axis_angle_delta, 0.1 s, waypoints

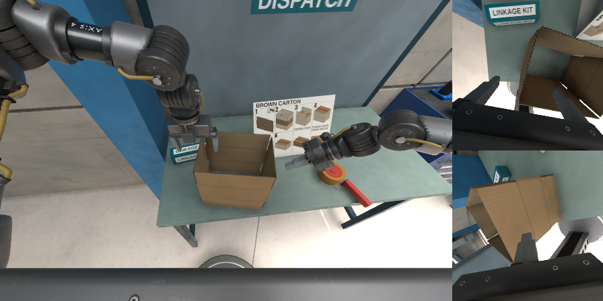R 443 -220 1103, 4 73 -69, -14 -68 -72, 0. L 468 93 1173, 4 -5 -100, -4 -100 5, 110. Base. Head 0 52. Camera 125 -1 1588, 62 0 -78, 0 -100 0

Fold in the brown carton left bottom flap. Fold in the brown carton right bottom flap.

right position: 0.2 2.8 -1.4; rotation: -0.41 -0.81 0.41 4.7; gripper: 0.1
left position: -0.2 -3.5 -5.1; rotation: 0.55 -0.59 -0.59 4.5
base: 0.0 0.0 0.0
head: 0.3 -0.3
